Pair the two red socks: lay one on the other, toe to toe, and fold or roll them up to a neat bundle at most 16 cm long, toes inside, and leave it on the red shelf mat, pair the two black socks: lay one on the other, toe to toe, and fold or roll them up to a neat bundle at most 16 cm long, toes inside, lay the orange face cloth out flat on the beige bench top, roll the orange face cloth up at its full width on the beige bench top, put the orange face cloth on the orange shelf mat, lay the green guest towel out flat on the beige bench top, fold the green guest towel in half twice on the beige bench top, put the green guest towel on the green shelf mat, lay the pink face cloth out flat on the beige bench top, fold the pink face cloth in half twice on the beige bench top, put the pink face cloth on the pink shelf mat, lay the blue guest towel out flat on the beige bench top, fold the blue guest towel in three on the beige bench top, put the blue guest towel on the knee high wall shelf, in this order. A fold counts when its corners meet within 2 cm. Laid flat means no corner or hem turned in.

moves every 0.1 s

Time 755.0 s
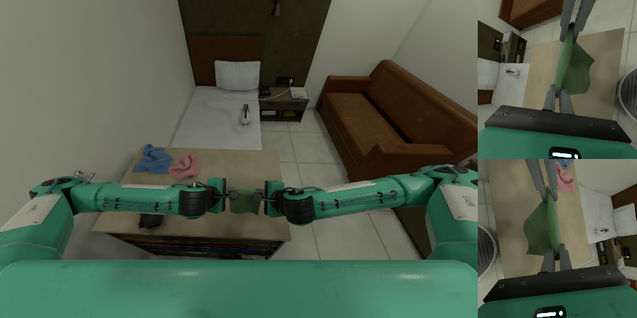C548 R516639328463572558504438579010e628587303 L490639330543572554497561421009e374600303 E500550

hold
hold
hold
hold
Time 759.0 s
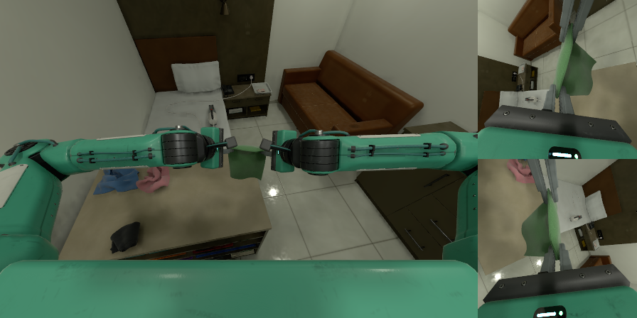C548 R517596345460563566503428570010e629560309 L491596347547563562497572430009e371576311 E500550

B494497426
B494496423
B494496421
B494496419
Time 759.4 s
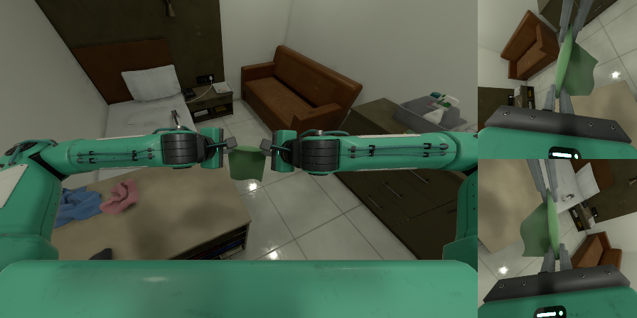C548 R517595345459563566503428570010e629560310 L491596347547563562497572430009e371576311 E500550

B494496419
B494496420
B494497422
B494497425
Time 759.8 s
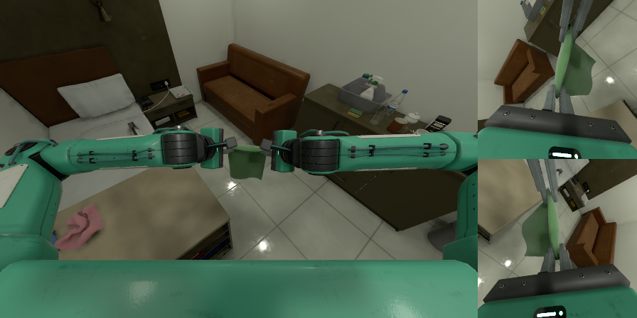C548 R517595345459563566503428570010e629560310 L491596347547563562497572430009e371576311 E500550

B494497430
B495497436
B496497443
B496497450
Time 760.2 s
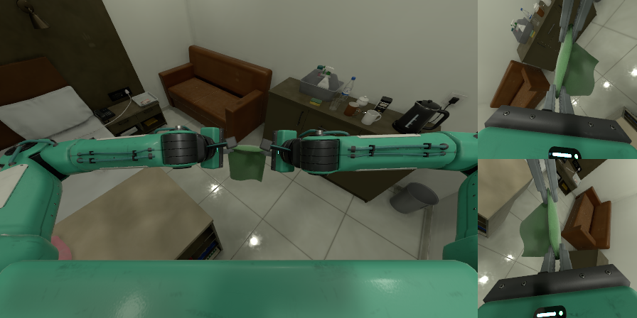C548 R517595345459563566503428570009e630560309 L491596348547563562497572430009e372576312 E500550

B497498458
B498498467
B498499476
B498499486
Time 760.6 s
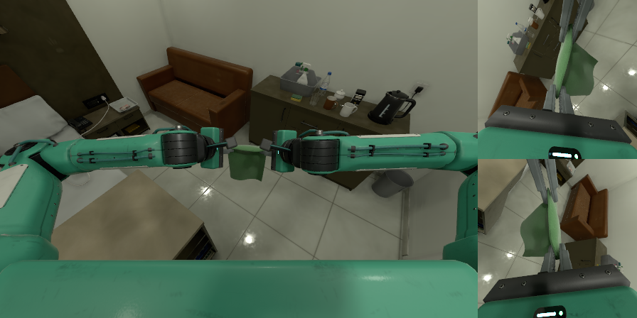C548 R517596345459563566503428570009e631560307 L491596347547563562497572430008e373576314 E500550

B500500493
B501499491
B500498480
B500497467
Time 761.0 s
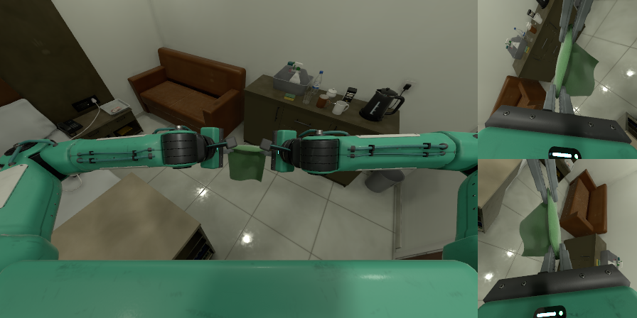C548 R517596345460563566503428570009e631560307 L491596347547563562497572430008e373576312 E500550

B501496456
B501494445
B501493436
B501493430
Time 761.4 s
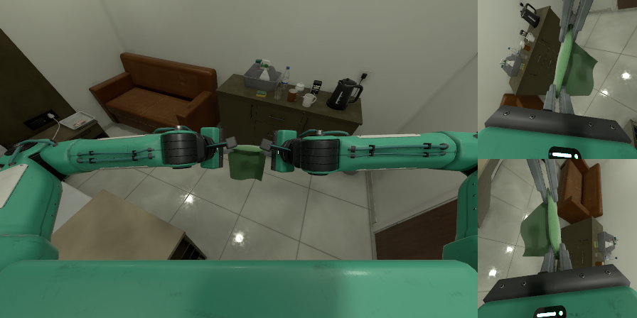C548 R517595345460563566503428570009e632560306 L491596347547563562497572430008e374576314 E500550

B501493426
B501493424
B501493424
B501493426
